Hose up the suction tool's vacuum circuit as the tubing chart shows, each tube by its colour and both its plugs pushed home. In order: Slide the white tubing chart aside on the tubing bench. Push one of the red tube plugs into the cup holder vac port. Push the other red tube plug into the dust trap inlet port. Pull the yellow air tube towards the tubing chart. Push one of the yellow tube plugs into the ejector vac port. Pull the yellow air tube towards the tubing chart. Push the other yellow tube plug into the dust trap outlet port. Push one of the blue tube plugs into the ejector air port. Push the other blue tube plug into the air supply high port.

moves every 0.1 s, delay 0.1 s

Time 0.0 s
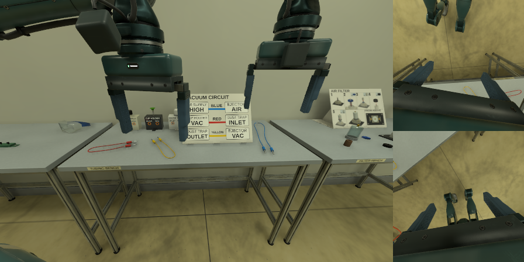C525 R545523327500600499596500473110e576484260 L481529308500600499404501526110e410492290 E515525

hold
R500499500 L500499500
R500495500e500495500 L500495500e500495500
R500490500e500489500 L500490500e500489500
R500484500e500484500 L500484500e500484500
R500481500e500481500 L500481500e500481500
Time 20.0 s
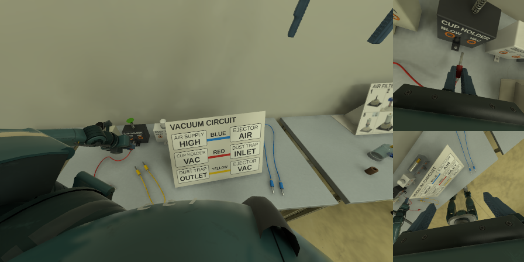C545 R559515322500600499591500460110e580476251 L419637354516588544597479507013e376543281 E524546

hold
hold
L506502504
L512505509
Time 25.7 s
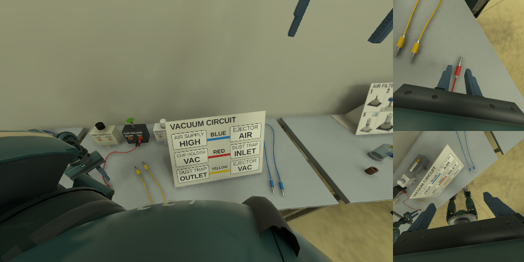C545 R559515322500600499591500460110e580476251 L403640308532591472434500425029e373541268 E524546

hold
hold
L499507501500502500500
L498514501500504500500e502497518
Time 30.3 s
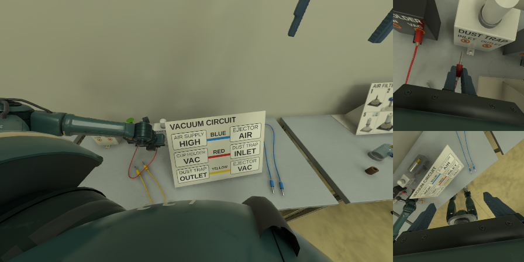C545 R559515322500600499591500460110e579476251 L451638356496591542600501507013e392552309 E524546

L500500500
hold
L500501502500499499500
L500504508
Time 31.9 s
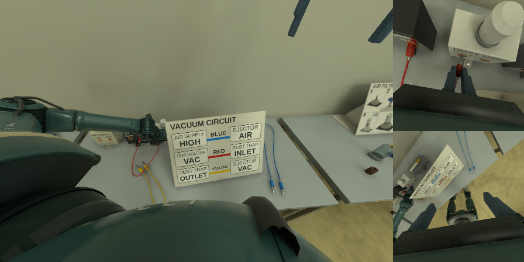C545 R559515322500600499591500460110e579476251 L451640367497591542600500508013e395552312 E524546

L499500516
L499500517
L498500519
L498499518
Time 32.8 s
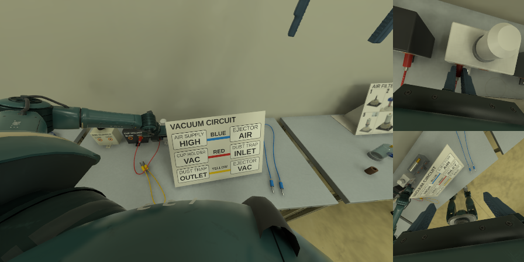C545 R559515322500600499591500460110e579476252 L451640372497591540600500508012e397553314 E524546

L500500499
hold
L500500499
hold
L500500499500500500517
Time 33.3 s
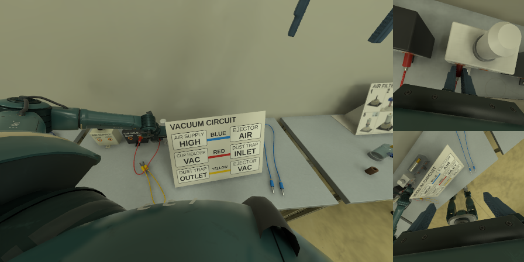C545 R559515322500600499591500460110e579476251 L451640371497591542600500508012e396553313 E524546

hold
hold
hold
L500499499
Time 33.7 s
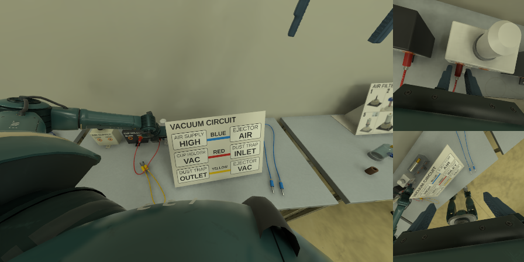C545 R559515322500600499591500460110e579476251 L451640371497591542600500508029e396553314 E524546

L500493495
L501484489
L501475479499498500500
L500470469499494500500
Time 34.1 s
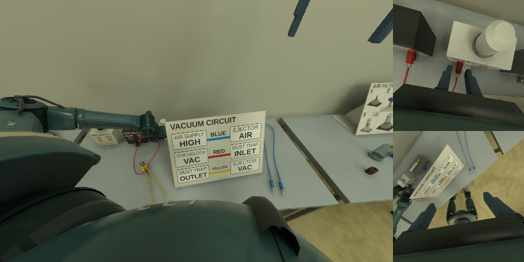C545 R559515322500600499591500460110e579476251 L451636368497591542600500508029e393551311 E524546

L497480457497486499500
L495493446495478498500
L493505439493472498500
L492510437492469497500
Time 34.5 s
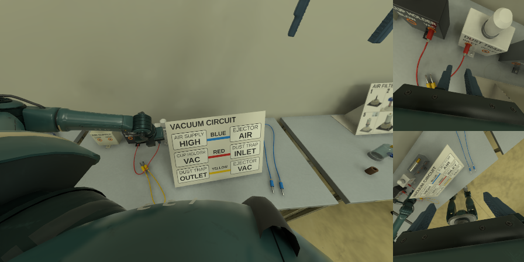C545 R559515322500600499591500460110e579476251 L450629352491592537597499526029e390549307 E524546

L492518441492471496500
L493523448494474496500e500505498
L495525466496483498500e503505503
L498522483498492499500
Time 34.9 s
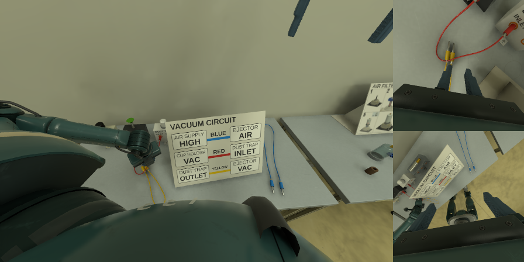C545 R559515322500600499591500460110e580476251 L446636326483596521576499565029e389551305 E524546

L499514495
hold
hold
hold
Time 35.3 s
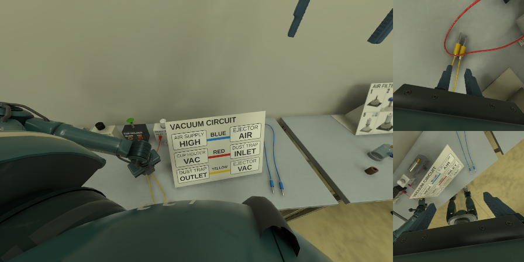C545 R559515322500600499591500460110e580476251 L446641323483597519574500568029e389552306 E524546

L505506498496498497485
L510513495492496493500
L510519494490497491500
L507521495490498491500
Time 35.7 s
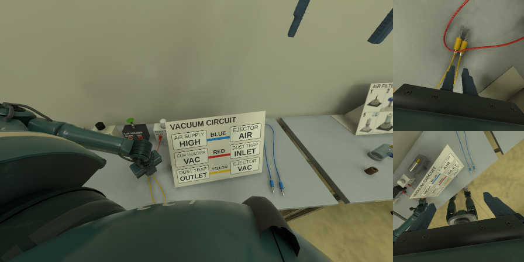C545 R559515322500600499591500460110e579476251 L449646322490599510571500570014e390553307 E524546

L504518497493499493500
L502514499496499496500
L500508499
hold
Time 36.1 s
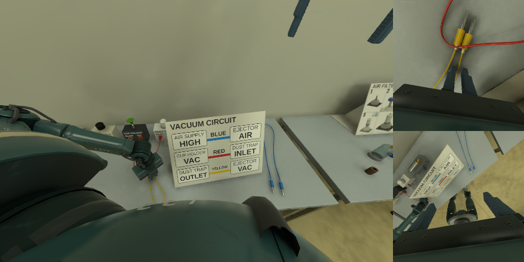C545 R559515322500600499591500460110e580476251 L450652321496600503570501571014e391555307 E524546

hold
L500499501500500500485
hold
L500500501
hold
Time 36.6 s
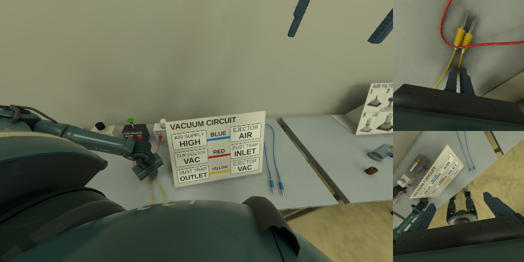C545 R559515322500600499591500460110e580476251 L450652321496600503570501571003e391555307 E524546

hold
hold
hold
hold
L505499496501502499500
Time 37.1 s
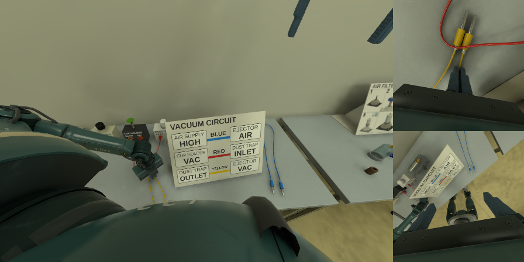C545 R559515322500600499591500460110e580476251 L450652321496600503570501571003e391555307 E524546

L510498491502504498500
L515498487503506498500
L517498486503507497500
L518499485503507497500
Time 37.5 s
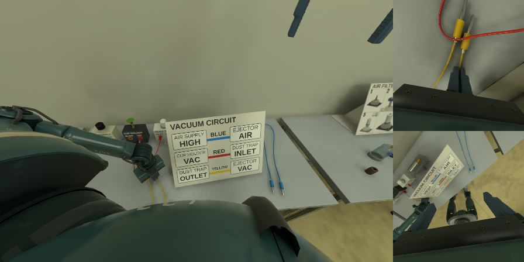C545 R559515322500600499591500460110e580476251 L455651317499600506574497567003e392556308 E524546

L517499486502507497500
L515500487502506497500
L513500489502505497519
L508500493501503498500
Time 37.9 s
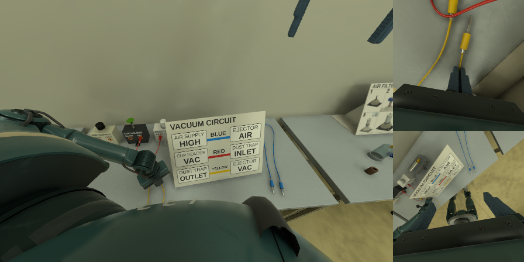C545 R559515322500600499591500460110e579476251 L461651312504599509580491559004e393559309 E524546

hold
hold
L500499501500500500508
L498492503501500502500
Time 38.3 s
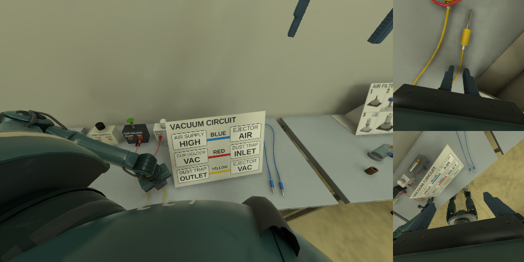C545 R559515322500600499591500460110e580476251 L463651311505599510581490558026e394559309 E524546

L495483507503500504500
L487478518506499510500
L480479528509499515500e504493507
L480485528509499515500
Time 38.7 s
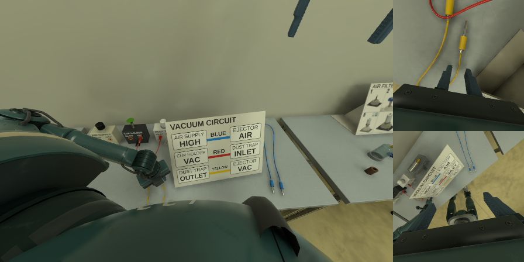C545 R559515322500600499591500460110e580476251 L459644316496599516581494558030e394557310 E524546

L485492521508499511500
L492497512505500507500
L497499504502500503500
hold
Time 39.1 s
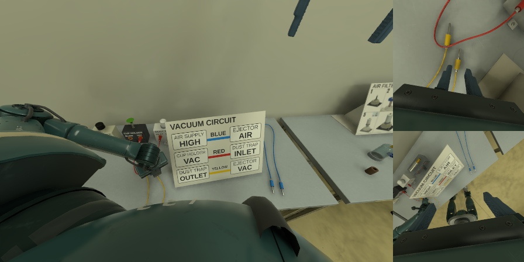C545 R559515322500600499591500460110e580476251 L454641323482595525582500558030e395557311 E524546

hold
hold
L498508501494499496500
L496515502487497491500
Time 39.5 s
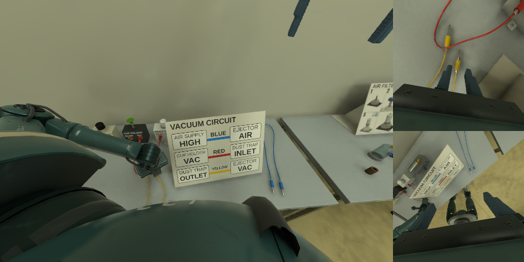C545 R559515322500600499591500460110e579476251 L453642323483596522581501558030e394556311 E524546

L496520502484497488500
L498521501485497487500
L499519501489498491500
L499514501494499495470
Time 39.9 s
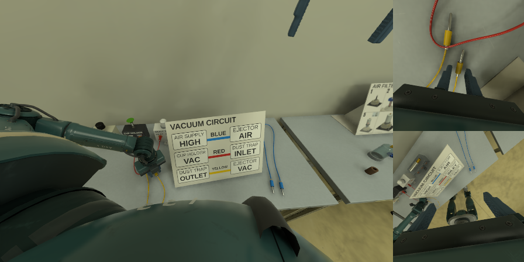C545 R559515322500600499591500460110e580476251 L452650324498600502579500562030e391554308 E524546

L500508500
hold
hold
L500500500
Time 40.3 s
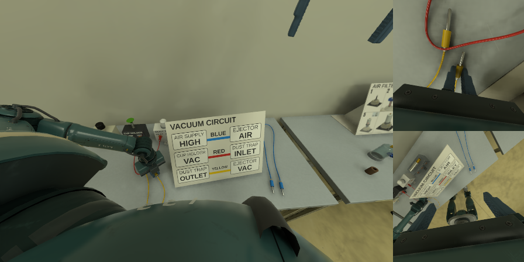C545 R559515322500600499591500460110e579476251 L452652324500600500579500562013e392555308 E524546

hold
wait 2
L500491500
L500481501500501500500
L500467504499504499500
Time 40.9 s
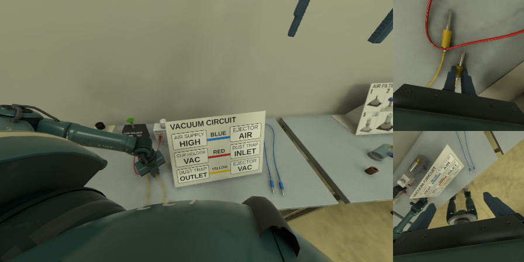C545 R559515322500600499591500460110e579476251 L452650324500600500579500562012e390553307 E524546

L501459510499510499500
L501462522499522498500
L503470535499535498500
L505480543498544497500
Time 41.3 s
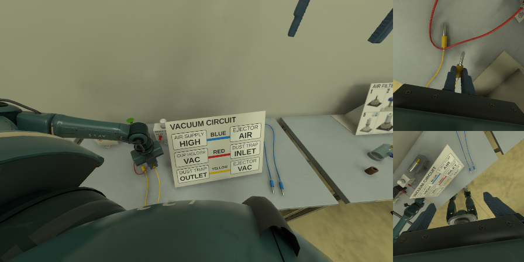C545 R559515322500600499591500460110e579476251 L452636329502600499588499548012e388549305 E524546

L508485546497550496500e515499519
L511490543496552496500e521501524
L515492540497552497500e525503526
L520496532497552499500
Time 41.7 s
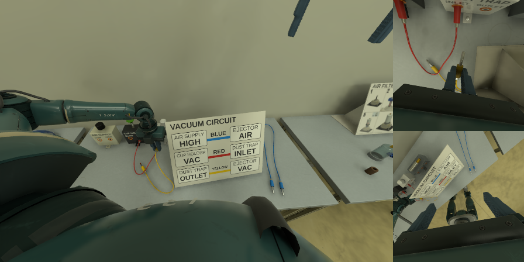C545 R559515322500600499591500460110e580476251 L456629347505600493598494483012e394548312 E524546

L524499526497552502500
L530503518499552504500
L534507513501551505500
L536514509503546506500
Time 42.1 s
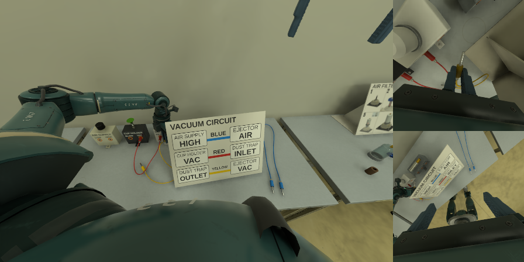C545 R559515322500600499591500460110e579476251 L467629358495599489554494416012e412553326 E524546

L537520508504540505500e541508518
L529521507503526503500
L518517507502512501500
L508510504
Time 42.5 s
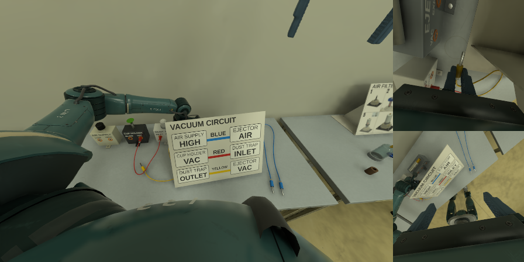C545 R559516322500600499591500460110e579476251 L480637362486599498509499400012e426556331 E524546

hold
hold
hold
L502500500500494500500
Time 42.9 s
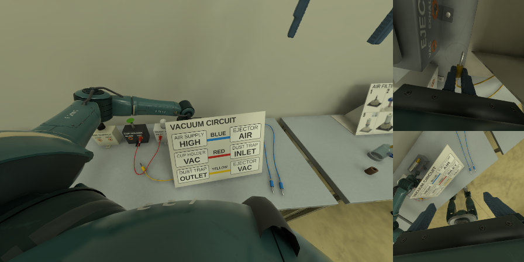C545 R559516322500600499591500460110e580476251 L482639362486599499508500400012e427557331 E524546

L504500500500485499500
L506500501501473498500
L508500501501462498500
L511500501502455498500
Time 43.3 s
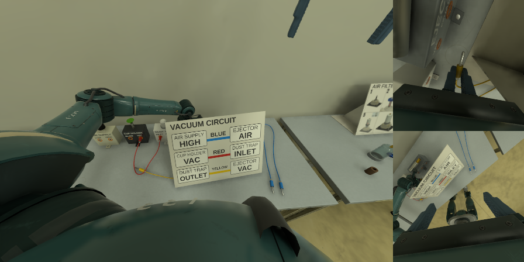C545 R559516322500600499591500460110e580476251 L484639363489599495542500409012e428558331 E524546

L512500502502451498500
L512500502503449498500
L511500502503449498500
L511501501503454499500
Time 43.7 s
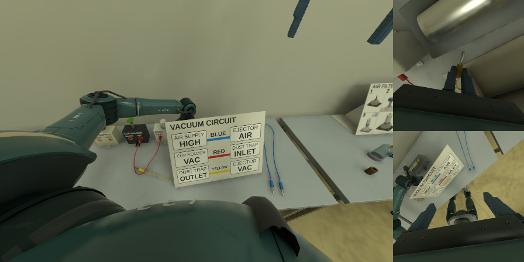C545 R559516322500600499591500460110e580476251 L489639363496600492592500460012e429560331 E524546

L509502502502459499500e501501500
L507504502502469499500
L504505502501480500500
L502503502500490500500
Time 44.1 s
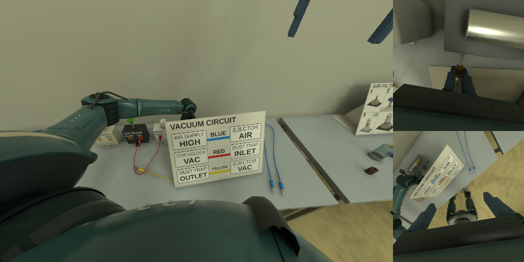C545 R559515322500600499591500460110e580476251 L492640364500600493600500504012e430561331 E524546

L501501505501496500500
L500501508503500500500
L499502510505501500500
L499501507504500500500
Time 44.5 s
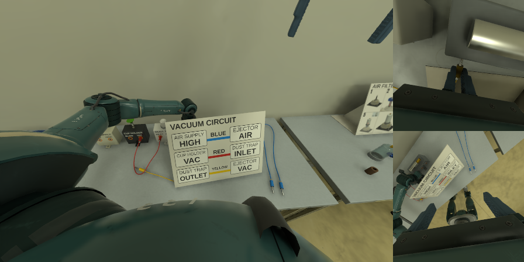C545 R559515322500600499591500460110e580476251 L492641366500600496600500507012e431562331 E524546

hold
hold
hold
hold
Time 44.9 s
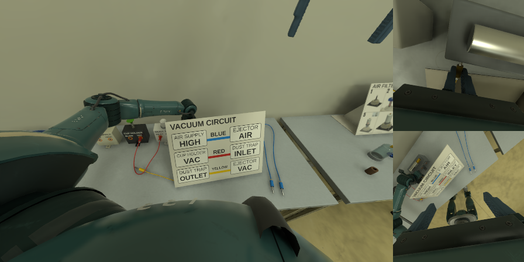C545 R559515322500600499591500460110e580476251 L492641367500600497600500508012e431562331 E524546

L500499507502500500500
L499500512503500500500
L498501514
L498500516502500500500
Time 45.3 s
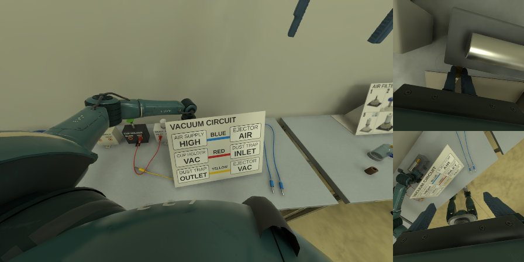C545 R559515322500600499591500460110e580476252 L491641370500600499600500508013e432562332 E524546

L498500517
L498499519
L498499517
hold
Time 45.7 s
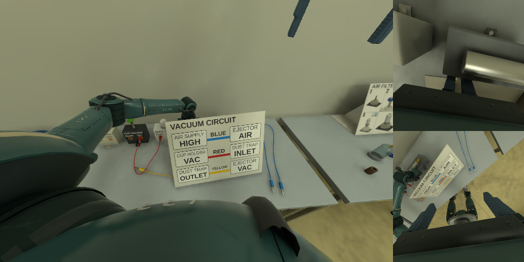C545 R559515322500600499591500460110e579476252 L491642374500600498600500508012e434562332 E524546

hold
L500500503
L500500499
L500500498
hold
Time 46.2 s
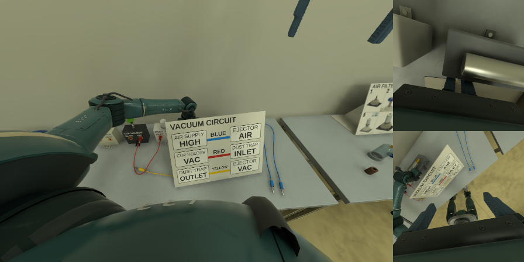C545 R559515322500600499591500460110e580476251 L491642373500600500600500508012e433562332 E524546

hold
L500500498500500500518
hold
hold
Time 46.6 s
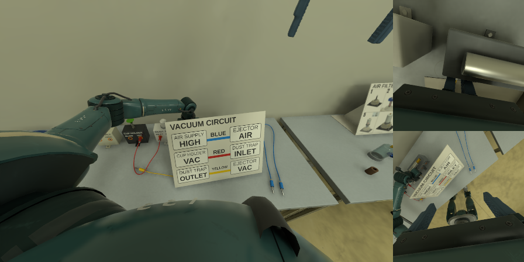C545 R559515322500600499591500460110e580476251 L491642373500600500600500508020e433562332 E524546

hold
L500499500
L500491499
L499481499
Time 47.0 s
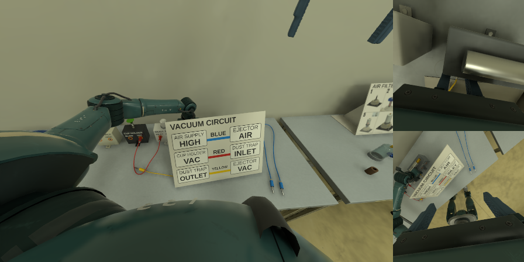C545 R559515322500600499591500460110e580476251 L491641373500600500600500508030e432561332 E524546

L495472496499499500500
L489469491499496500500
L476477484498492499500
L463489476498487497500
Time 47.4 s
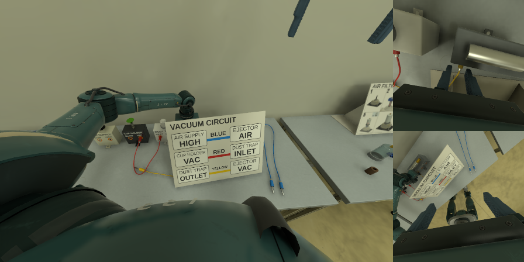C545 R559515322500600499591500460110e579476251 L488630371500600500599500512030e424556331 E524546

L453500468498482497500
L449506462499478498500
L450509457500474499500
L453509455502471500500
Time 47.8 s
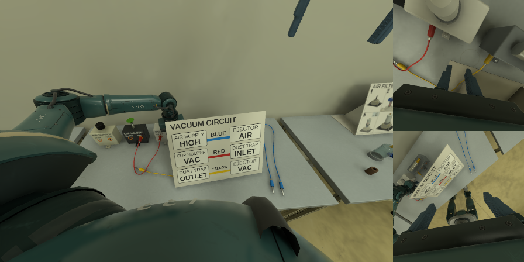C545 R559515322500600499591500460110e580476251 L469630357504600499592497538030e402553318 E524546

L456510452503468503500
L459511451503465505500
L464514453503465507500
L469517457502468507500
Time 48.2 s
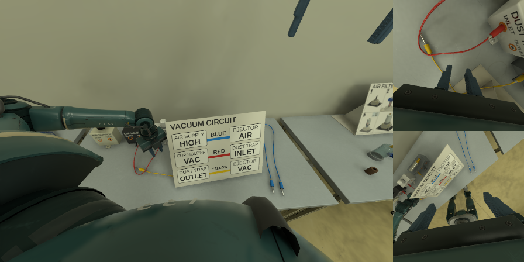C545 R559515322500600499591500460110e580476251 L451634337499600504565498576030e388549304 E524546

L479519471501478505500
L489518485500488503500
L496512494500495502500
hold
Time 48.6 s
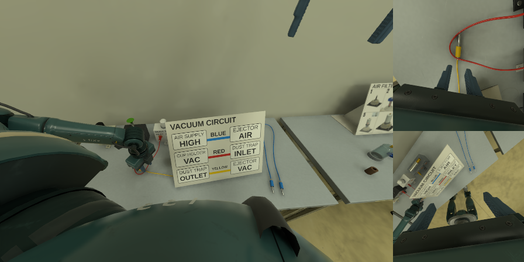C545 R559515322500600499591500460110e580476251 L443641326491599504542500591030e386550302 E524546

hold
hold
L504506501499496498488
L507514500498493495500
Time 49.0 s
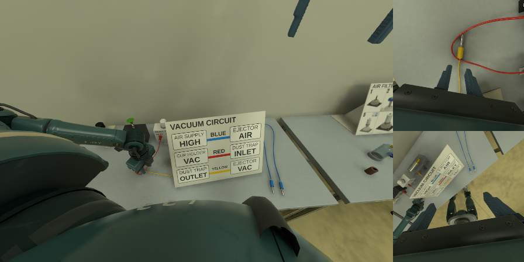C545 R559515322500600499591500460110e580476251 L443642326490599504541500591029e387550302 E524546

L507519500498493494500e505504506
L505520500498495495500
L503517500499497496500
L500513499
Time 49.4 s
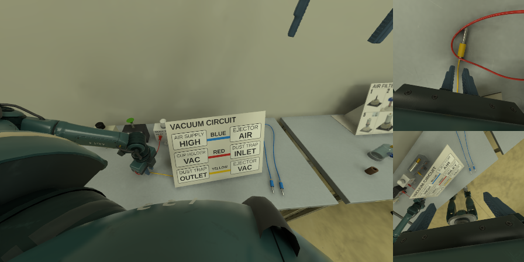C545 R559515322500600499591500460110e580476251 L446649326497600501533500595018e388552305 E524546

L499507500
hold
hold
L500500500500500500481
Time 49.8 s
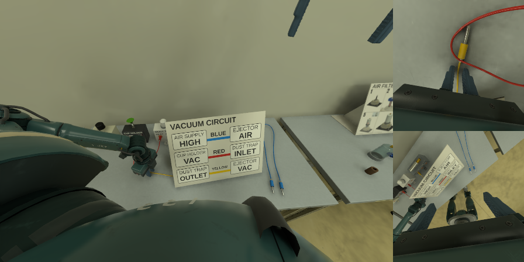C545 R559515322500600499591500460110e579476251 L446652326499600501532500595018e389553305 E524546

hold
hold
hold
hold
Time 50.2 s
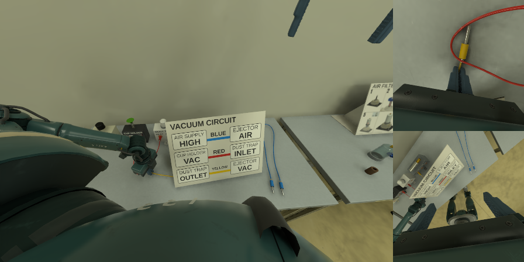C545 R559515322500600499591500460110e579476251 L446652326499600501532500595002e389553305 E524546

hold
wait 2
L506499495501505500500
L512498489501511500500
L516498484501515499500
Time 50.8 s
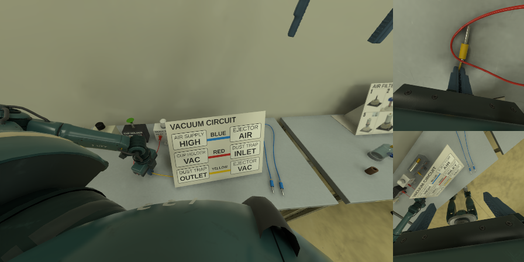C545 R559515322500600499591500460110e580476251 L447652325499600501536499593002e389554305 E524546

L517499482501517499500
L518500481502517499500
L518500482502517499500
L517500483501515499500
